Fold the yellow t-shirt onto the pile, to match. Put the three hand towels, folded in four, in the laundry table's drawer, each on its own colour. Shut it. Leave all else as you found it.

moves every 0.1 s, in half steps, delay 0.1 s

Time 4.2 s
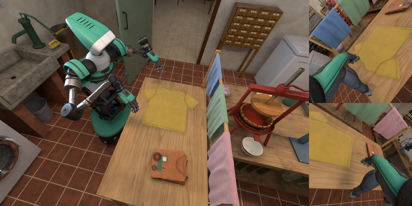C550 R469690403500600500585500447096t515488623i521606624m504606625r487607622l472604602e383683380 L504679495500600500415500553096t515512623i521394624m504394625r487393622l472396602e491689570

hold
B501496505
B504485516
R499500498 B508470532
B512457546
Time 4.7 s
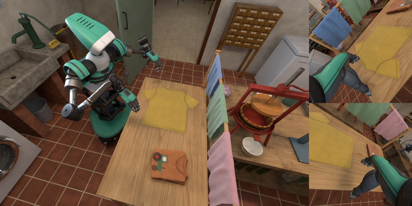C550 R471690404500600500586500449096t515488623i521606624m504606625r487607622l472604602e384683377 L504679496500600500414500551096t515512623i521394624m504394625r487393622l472396602e490689569

L497498490 B515448557
B517442564
B518441566
B517444562
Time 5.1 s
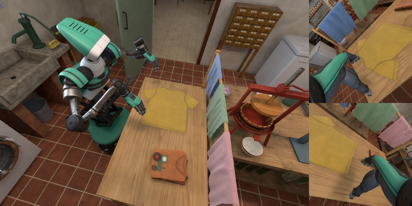C550 R479690397500600500592500462096t515488623i521606624m504606625r487607622l472604602e398683359 L499679494500600500408500538096t515512623i521394624m504394625r487393622l472396602e474689565

B515451554
B511461542
B507475527
hold
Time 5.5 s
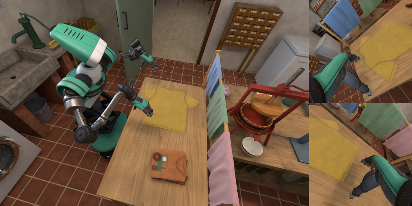C550 R491691393500600500597500478096t515488623i521606624m504606625r487607622l472604602e416683343 L494679491500600500403500523096t515512623i521394624m504394625r487393622l472396602e458689558

hold
hold
hold
hold
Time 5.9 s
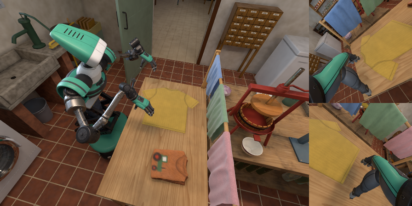C550 R492690394500600500598500479096t515488623i521606624m504606625r487607622l472604602e418683342 L494679492500600500402500521096t515512623i521394624m504394625r487393622l472396602e456689557

hold
hold
hold
hold
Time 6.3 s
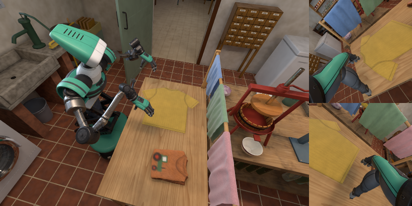C550 R492690393500600500598500479096t515488623i521606624m504606625r487607622l472604602e418683342 L494679491500600500402500522096t515512623i521394624m504394625r487393622l472396602e457689557

hold
R500512500t500501500i500499500m500499500r500499500l500499500 L498516491500494500500t500499500i500501500m500501500r500501500l500501500e493496508
R501526504t500506501i500494501m500493500r500493500l500495503 L498536484500488500500t500494501i500506501m500507500r500507500l500505503e490490516
R501538504t500511501i500489501m500488500r500488500l500492504 L495552478500484500500t500489501i500511501m500512500r500512500l500508504e486486521
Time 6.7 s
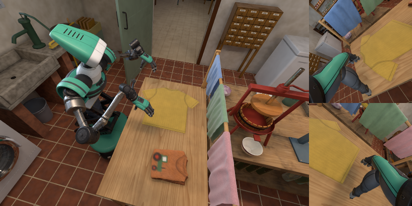C550 R492692393500600500598500479096t515489623i521604625m504606625r487606622l472603603e418683342 L494681490500600500402500519096t515511623i521395625m504394625r487394622l472397603e456689558

R501546504t500515501i500486501m500488500r500488500 L497560474500484500500t500485501i500514501m500512500r500512500e488484520
R504550505t500513500i500488500m500488500r500488500l501493503 L495566471500484500500t500487500i500512500m500512500r500512500l501507503e491484515
R504556505t500512500i500489500m500488500r500488500l501494503 L493572469499484498500t500488500i500511500m500512500r500512500l501506503e496492508
R502558506t500513500i500489500m500488500r500488500l500490503 L492578468499486498500t500487500i500511500m500512500r500512500l500510503e502510496
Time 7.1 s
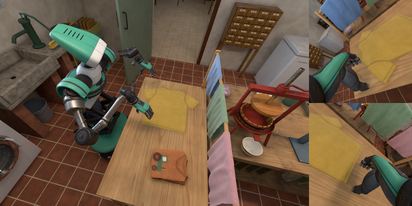C550 R492702395500600500598500479069t515505624i521589626m504590625r488590622l472595607e416686341 L493694485500600501400500508069t515495624i521411625m504410625r488409622l472405607e454686561

R503556507t500513500i500488500m500488500r500488500l500486502 L492578468500486500500t500487500i500512500m500512500r500512500l500514502e508526484
R503556507t500511500i500489500m500488500r500489500l500489500 L492576468500484500500t500489500i500511500m500512500r500512500l500511500
R504552505t500505500i500497500m500498500r500494500l500492499 L493572469500484500500t500494500i500503500m500502500r500506500l500508499
R502548503t500498500i500498500m500499500r500499500l500505499 L495564471500484500500t500502500i500502500m500501500r500501500l500495499
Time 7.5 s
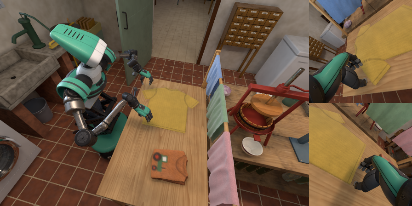C550 R493713396500600500598500479041t515519624i521575626m504575625r488576622l473579610e414691341 L492710479500600500400500497041t515481624i521425626m504425625r488425622l473421610e455690559

R502542503t500502500i500498500m500497500r500498500l500501500 L496556475500486500500t500499500i500502500m500503500r500502500l499500500
R501536504t501509498i500493499m500495499l500496500 L497546480500486500500t500491498i500507499m500505499r500502500l500504500
R501528504t500501500i500498500m500498500l500499500 L496536485500486500500t500499500i500502500m500502500l500501500
R501514502t500505499i500497499m500498499l500496500 L498520491499490498500t500495500i500503500m500502500l500504500
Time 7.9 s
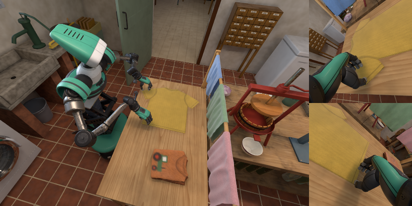C550 R493722397500600500598500479033t516524624i521571625m504573625r488573622l473578609e412694341 L491721474500600500401500486033t515477624i521429625m504427625r488427622l472422609e457697553

Rt499497501i500502500m500500501l500497500 Lt500503501i500498501m500500501
Li500499500
hold
Rt500499500 L500500500
R500506500 L500506500
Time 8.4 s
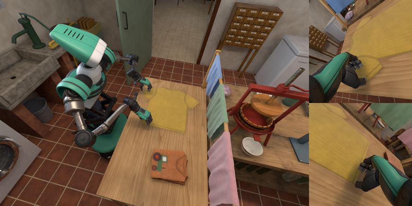C550 R494723397500600500598500478036t515522624i521572625m504573626r488573622l472575609e412694342 L491723473500600500401500483035t515478624i521428625m504427626r488427622l472425609e457698551

R500514503m500500499 L500512500
R500520503 L500518500
R502522503 L502520499
R501522502 L500522500
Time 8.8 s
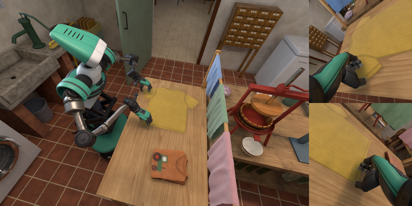C550 R494725397500600500598500479036t515521624i521572625m504572625r488573622l472575609e411695342 L491725473500600500401500483036t515478625i521428625m504427626r488427622l472425609e457699551

R501520502 L500522500
R500518503 L500518500
R501514502 L500512500
R501508502 L500508500
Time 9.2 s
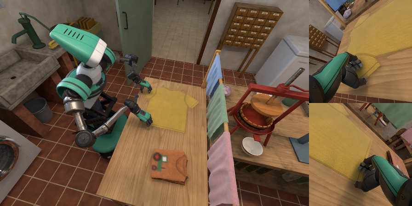C550 R494730397500600500598500479036t515521624i521572625m504572625r488573622l472575609e411696342 L491730473500600500401500483036t515479625i521428625m504428626r488427622l472425609e455700552

Rm500500501 L500506500501500502500
Li500499500
Ri500501501
Rm500501501 Lm500499500
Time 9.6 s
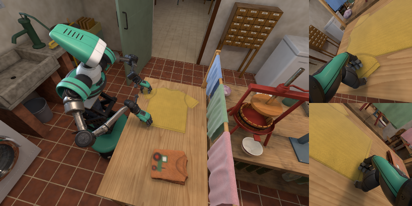C550 R494730398501600500598499478035t515521624i521572625m504572625r488573622l472575609e411697342 L491730473501600500401501483035t515479625i521428625m504428625r488427622l472425609e455701552

Rt500503500i500499501m500498501r500497500l500498500 Lt500497500i500502500m500503500r500503500l500502500
Rt500505500i500495500m500496500r500495500l500496500 L500506500t500495500i500504500m500505500r500505500l500505500
R502506499i500494500m500495500r500495500l500496500 L501506502t500495500r500505500
R503508500t500504500i500494500m500495500r500495500l500495500 L503506500t500495500i500504500m500505500r500505500l500505500
R503508500t500504500i500494500m500496500r500495500l500495500 L503506500t500495500i500504500m500504500r500505500l501505500
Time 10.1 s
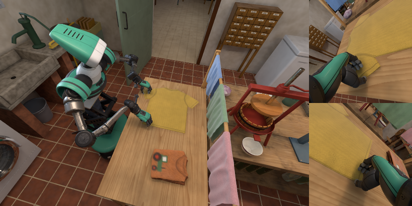C550 R495730397501600500598499479028t515525624i521568626m504568625r488569622l472571609e411697342 L492730473501600500401501483028t515475625i521431625m504432625r488431622l472429609e455701552

R503508500t500504500i500494500m500496500r500495500l500495500 L503506500t500495500i500504500m500504500r500505500l501506500
R502508499t500504500i500493499m500496500r500495500l500494500 L504506502t500495500i500504500m500504500r500505500l500506500
R502508499t500504500i500493499m500496500r500495500l500494500 L504506502t500496500i500504500m500504500r500505500l500505500
R504508499t500504500i500494500m500496501r500495500l500494500 L504506502t500495500i500504500m500504500r500505500l500505500
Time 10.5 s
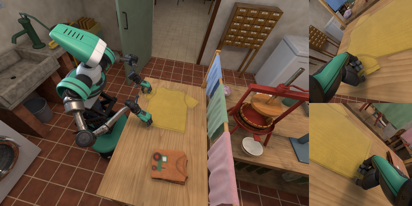C550 R496730397501600500598499478019t515529624i521563626m504563625r488563622l472565610e411697343 L492730473501600500401501483019t515469625i521435625m504436625r488437622l473436609e456700552

Rt500504500i500495500m500496501r500495500l500494500 Lt500495500i500504501m500504501r500505500l500506500
R503508500t500505500i500495500m500496501r500495500l500494500 L503506500t500495500i500504501m500504501r500505500l500506500
R502508499t500505500i501494500m500495500r500494500l501494500 L503506500t500495500i500505500m500505500r500505500l500506500
R502508499t500506500i500494500m500495500r500494500l501494500 L503508500t500495500i500507500m500506500r500505500l500506500
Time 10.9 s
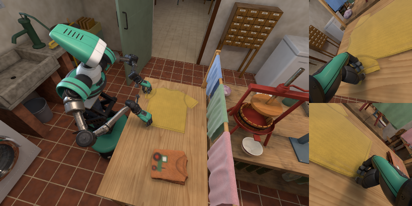C550 R496730397501600500598499478009t515533625i521556626m504558625r488557622l472558610e412697343 L493730473501600500401501483009t515464625i521439626m504441626r488443622l472443610e456700552

Rt500507499i500494499m500495500r500494500l500494500 Lt500495500i500507500m500506500r500506500l500506500
Rt499508499i500493498m500495500r500494500l500495499 Lt500494500i500507500m500505500r500506500l500505500
Rt500503499i500497499m500495500 Lt500493499i500508498m500506499r500505500
Rm500494500 Li500505498m500506499
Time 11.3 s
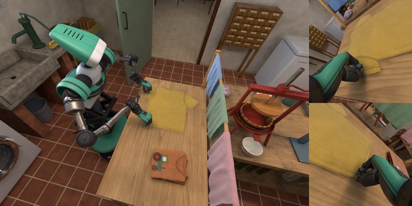C550 R497730397501600500598499478003t515535625i521552626m504553626r487549622l472550610e412697343 L494730473501600500401501483000t515461625i521445627m504446626r487450622l472450610e456700552

Rt500506498i499497499m500499499 Li500506498m500502499
Rt500512497i499495498m500499499 Lt500489496i499508497m500503498
Rt501516495i499493497m500499498 Lt501485495i499510497m500503498
hold
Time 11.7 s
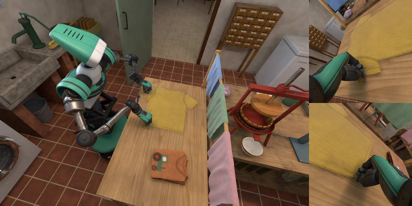C550 R497730397501600500598500479001t515535625i521552626m504551625r488547622l472549609e412697343 L494730473501600500401501483000t515460626i521446626m504448626r487453622l472451610e456700552

Rt501515496
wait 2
Rm501497499
R500506497t502520493i500488496m501496498 L500502500t501480492i499512495m501505498
R502498496t503529487i499483493m501493496 L503488498t503470486i498517492m501508496e507490499
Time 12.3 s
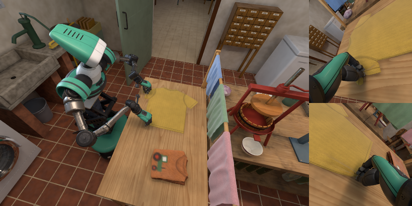C550 R497730397500600500598500479001t515537625i521553626m504552625r488547622l472549609e412697343 L494730473501600500401501483000t515461626i521447626m504448625r487453622l472451610e456700552

R503492495t504534484i498480492m501491496 L507476497500502503500t504465483i497520491m501509496
R505488496500500503500 L512468496500504503500
R503488498i497481491 L513466497501506502500
R504488499t504534483i497481491m500491495 L516466498501506502500m500509495
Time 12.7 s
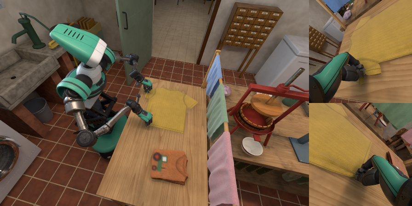C550 R497728397499600500598501479000t515538625i522552626m505551625r488547622l472549609e413696343 L495725473499600500401499485000t516458625i523447626m504448626r487453622l472451610e457698551

R504488499501500502500i497481491m500491495 L520468497500508503500
R507488499501500504500 L525466493500510503500
R510488500501500504500t504534484 L528466493501510504500
R512486498501500504500t504533484 L533466494501512504500
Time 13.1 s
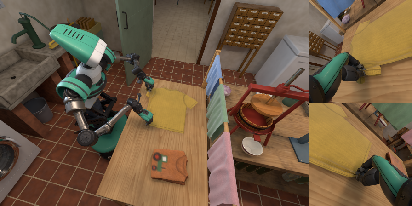C550 R498726396498600501598503479000t515539625i523552626m504551625r488547622l472549609e414695343 L499719472497600501401497490000t516458625i524447626m503449625r487453622l472451610e460696550

R513486497502500506500i496482492 L538468493501514504500
R513488497502500506500 L541470490499516506500
R514490499502500506500 L544474491499516506500
R515492496501500507500i497481491m500490495 L547478491501518507500
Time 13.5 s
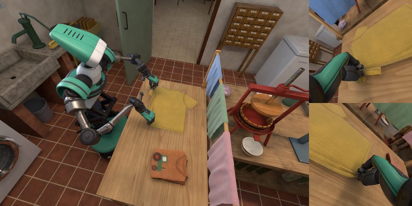C550 R501723396493600502597507479000t514540624i522551626m504551625r488547622l472549609e417694345 L508712470493600502400493501000t516458625i524447626m503449625r487453622l472451610e463693547

R516492495501500507500 L551480490502520506500
R517492496501500507500i497481491 L554486488501520507500
R517494496501500507500 L554492488501520507500
R516498498501500507500 L554496488501520507500
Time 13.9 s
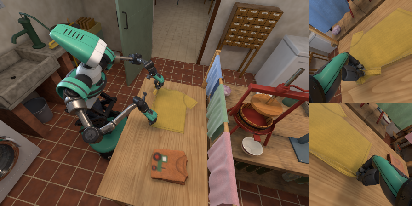C550 R504722395488599503597512479000t513540624i521551626m502551625r488547622l472549609e421693347 L518708468488599504402487515000t516458625i524447626m503449625r487453622l472451610e466690542

R513498497502500506500 L547500488501518504500e514486479
L526502494
L507500499500504500500
hold
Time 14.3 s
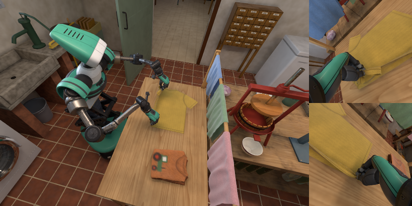C550 R506721395484599504596516479000t513541624i522549625m502551625r488547622l472549609e424692349 L526708466485599506404484524000t516458625i524447627m503449625r487453622l472451610e469688538

L500498500499500498500
L500500500
hold
R500500500
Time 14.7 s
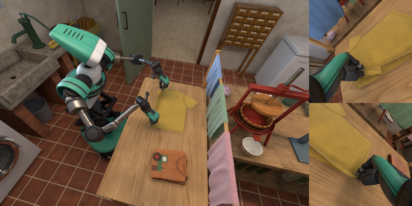C550 R506721395485599504596516479000t513541624i522549625m502551625r488547622l472549609e424692349 L526708466485599506404484525000t516458625i524447627m503449625r487453622l472451610e469688538

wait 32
L503500500501502502500
R506500498500500503500 L520504497501508504500
R513502497502500506500 L539508492502514506500
R516504498502500509500 L550514488501518507500
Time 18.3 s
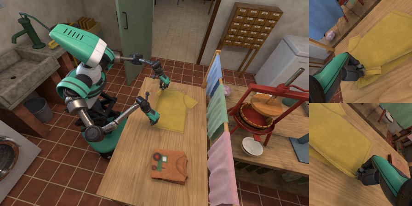C550 R506721395484599504596516479000t513541624i522549625m502551625r488547622l472549609e424692349 L526708466485599507405484526000t516458625i524447626m503449625r487453622l472451610e469688537

R515504496 L548520490501518507500
R513504497501500504500 L541522490501516504500
R512506496501500504500 L537524491500514503500
R509506498501500504500 L532528492500512503500
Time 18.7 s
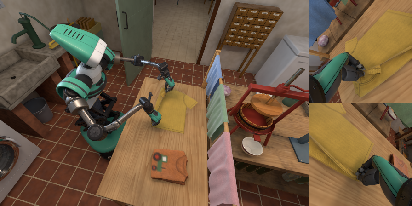C550 R510722394479598505595521479000t513541624i522549625m502551625r488547622l472549609e427692351 L537712464480597510410478538000t516458625i524447627m503449625r488453622l472451610e472687530

R509508498501500504500 L531530493500512503500
R509508498 L525530493501510502500
R507508499500500503500 L520530497501508502500
R504508499 L516530498501506502500
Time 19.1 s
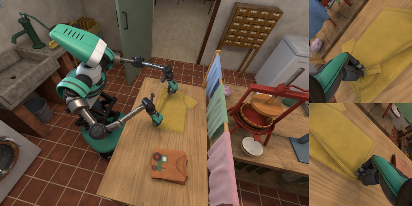C550 R511724394476597505595524479000t513541624i522549625m502551625r488547622l472549609e429692353 L542718463478597512414476545000t516458625i524447627m503449625r488453622l472451610e473687525

R503508500501500502500 L512528498
R502508499 L507526497500504500500
R502508499 L506524498
hold
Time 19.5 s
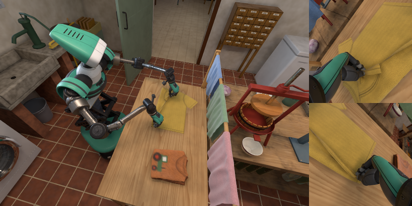C550 R512726394475597506594526480000t513541624i522549625m502551625r488547622l472549609e429692354 L545724462478597513416474548000t516458625i524447627m503449625r488453622l472451610e474688522

L500506500
L500500500
hold
L500498500
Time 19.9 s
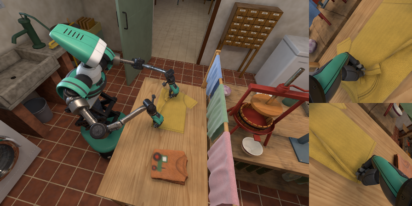C550 R513727393475597506594526479000t513541624i522549625m502551625r488547622l472549609e429692354 L546727462478597513416474548000t516458625i524447627m503449625r488453622l472451610e473689522

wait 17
R503500500t506530485i497483492m502491496r500501500 L502500499t503469484m502507496
R506502498t504519492i498493497m502498498r499507500l499506501 L506500498t502481491i497510495m501500498r499494500l499495500
R509502498t502498499i499510501m501510500r500513501l498514501 L507502497t500503498i498493500m501489500r500488500l498483501
R510504497t502484500i500518500m501516500r499520500l499519501 L509504495t499517500i498490499m500485501r500480500l500482500
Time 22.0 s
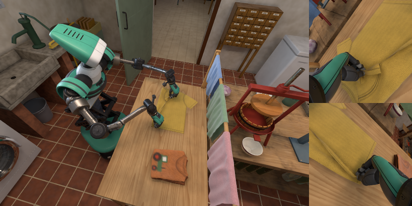C550 R513727393475597506594526479000t513541624i522550625m502552625r487548622l472550609e429692354 L546727461478597513416474548000t516458625i524447627m504448625r487452622l472450610e474689521

R512504498t502480501i499518499m501513500r501514500l500513500 L510504497t500520500i499485500m501487500r500486500l501483500
R512502498i500513499m501510500r501507499l501508500 L512500496t500518501i499487499m500490500r501492499l502493499
R513498497t500494500i500505500r501505499l502505499 L514498492499500498500t500507500i499493499m500495500r500495500l501495499
R515498496499500496500 L515498490498500497500t500501500r500496500
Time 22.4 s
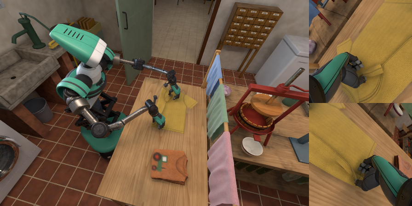C550 R515728393475597506594526479028t515525624i521569625m504567625r488566622l471568610e431692355 L549727461478597513416474548027t515475624i522432626m504433625r487434622l472430610e474688518

R517500496 L518500491496500495500
R520500497499500496500l500501500 L518500488498500494500
R523498497498500494500 L523498487498500494500
R522498495498500494500 L523498487
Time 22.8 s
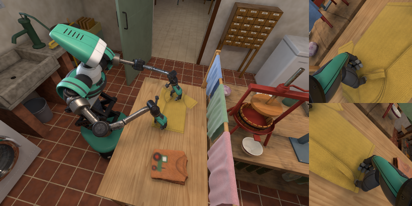C550 R520728392477597505595523479031t515524624i521570626m504570625r488570621l473571609e432691356 L553727458481597511416477549031t515476624i521430625m504430625r487430622l472428609e475687515

R522498495499500496500 L523498487498500497500
R522498495499500496500e509504511 L521498488498500494500
R522498495498500494500 L518498491498500494500
R517498496498500494500 L515496493498500494500
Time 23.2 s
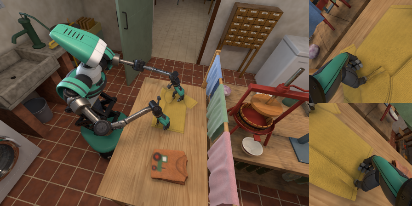C550 R525728391481598504596520479031t515524624i521570626m504570625r488570621l473572609e434691358 L558727455483598510415481549031t515476624i521430625m504430625r487430622l472428609e476685510

R517486496498500491500 L515486496495500494500
R513478497498500488500 L513478497494500489500
R513464497497500487500 L512464498493500488500
R513454497497500487500 L509454498494500489500
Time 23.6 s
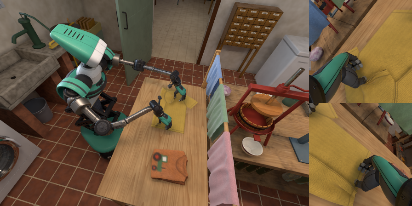C550 R528725390487599503597513479031t515524624i521570626m504570625r488570621l473572609e435691359 L561724454489599507414487550031t515476624i521430625m504430625r487430622l472428609e476684509

R514444499498500488500 L507444499494500489500e502482519
R512444498498500488500 L506446501494500489500
R507452499498500488500 L504452502494500489500
R504464499497500490500 L503464500493500491500
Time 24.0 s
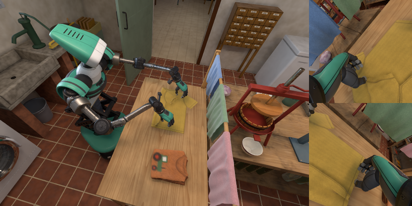C550 R531714390495600501598505479031t515524624i521570626m504570625r488570621l473572609e435687358 L563714454496600502414496550031t515476624i521430625m504430625r487430622l472428609e476681513

R502478499497500493500 L503480500
hold
L499498498
hold
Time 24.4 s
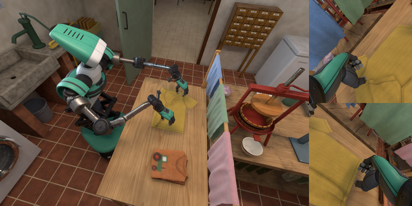C550 R532710389500600500598500479031t515524624i521570626m504570625r488570621l473572609e435686357 L563710454500600500414500550031t515476624i521430625m504430625r487430622l472428609e476681515

hold
B503500500
B509500500
B516500500
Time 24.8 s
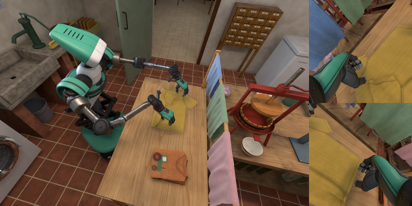C550 R532710389500600500598500479031t515524624i521570626m504570625r488570621l473572609e435686357 L564710454500600500414500550031t515476624i521430625m504430625r487430622l472428609e476681515

B522500500
B527500500
B531500500
B533500500
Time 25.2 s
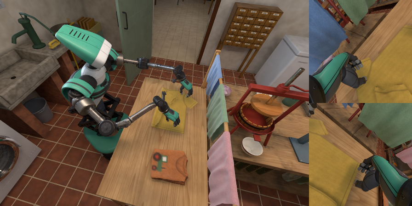C550 R542710387500600500598500479031t515524624i521570626m504570625r488570621l473572609e443686355 L573710452500600500414500550031t515476624i521430625m504430625r487430622l472428609e485681513

B533500499
B531500499
B528500500
B524500500
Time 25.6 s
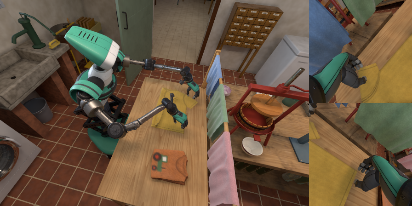C550 R553710384500600500598500479031t515524624i521570626m504570625r488570621l473572609e456686352 L585710449499600500414500551031t515476624i521430625m504430625r487430622l472428609e498681510

B519500500
B513500500
hold
R497498500502500499500
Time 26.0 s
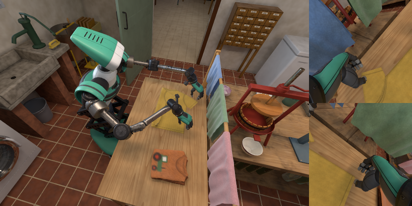C550 R562711382499600500598500479031t515524624i521570626m504570625r488570621l473572609e464686351 L593710447499600500414499550031t515476624i521430625m504430625r487430622l472428609e505681508

R496496501
hold
hold
hold
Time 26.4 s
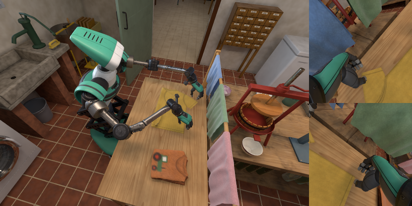C550 R561710383500600500598500479031t515524624i521570626m504570625r488570621l473572609e464686350 L593710447500600500414500550031t515476624i521430625m504430625r487430622l472428609e506681508

hold
hold
R500510500t500502500i500498500m500498500r500498500l500499500 L501510502500502500500
R503524500t500504500i500497500m500499500 L505524503500506500500
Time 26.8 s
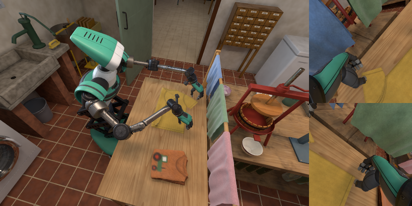C550 R561710383500600500598500479031t515524624i521570626m504570625r488570621l473572609e464686350 L593710447500600500414500551031t515476624i521430625m504430625r487430622l472428609e506681508

R503536500t500501500i500498500m500499500r500499500 L508536504500508500500
R506538501t500504499i500497499m500499500 L511540504500508500500
R503540500t500499500i500501500 L509542505500508500500
R503540500i500501500 L509542505502506499500
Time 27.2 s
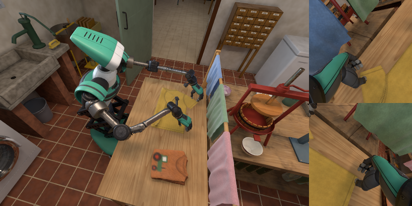C550 R562718383500600500598500479025t515527624i521566625m504568625r488569621l472571609e463688351 L595718448499600500417499555031t515476624i521430625m504430625r487430622l472428609e505683507

R502538499 L507538505500506497500
R503534500 L504534502499506498500
R500528500 L501528502500504500500
R498522501 L500522500
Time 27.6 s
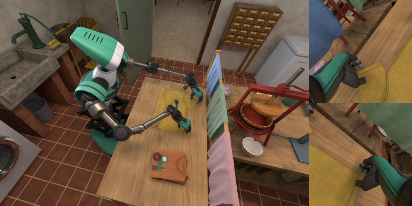C550 R563725383500600500598500479027t515526624i521568625m504568625r488569621l472571609e463691351 L596725449500600500419500559031t515476624i521430625m504430625r487430622l472428609e505686506

R499518498 L500518500
R500516500 L500516500
R500514500 L500514500
R500510500 L498510501
